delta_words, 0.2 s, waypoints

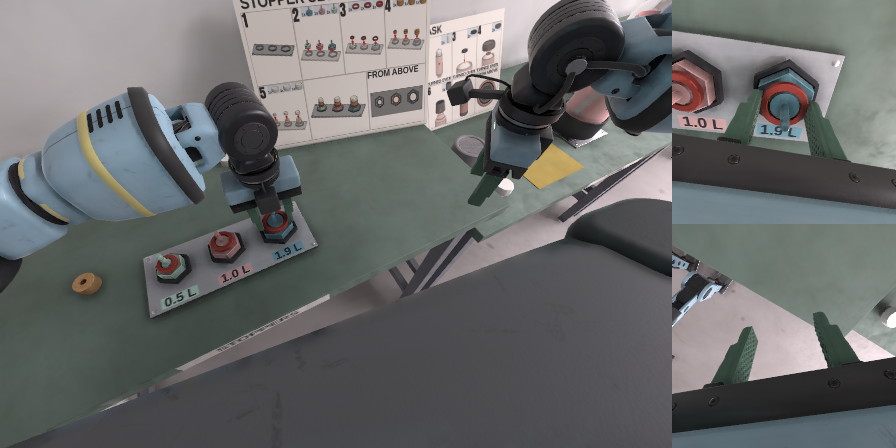R 237 338 300, 0 100 0, 33 0 95, 60. L -115 414 280, 0 100 0, 93 0 36, 46. Base. Camera 457, 0 84 54, 100 0 0

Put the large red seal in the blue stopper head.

R right 0 L right 0 open 11 B500500500
